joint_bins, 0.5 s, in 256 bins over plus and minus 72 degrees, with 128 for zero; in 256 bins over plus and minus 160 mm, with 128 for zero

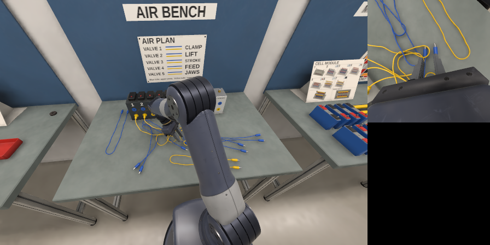R joints -25 45 77 -19 82 148, 469 113 68, -22 -45 -87, -89 45 -1, 26. Torso joints 480. Base. Camera 21 145 657, 69 -8 -72, -11 -99 0

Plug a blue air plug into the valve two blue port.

131 126 134 134 128 140 59 128 128 128 128
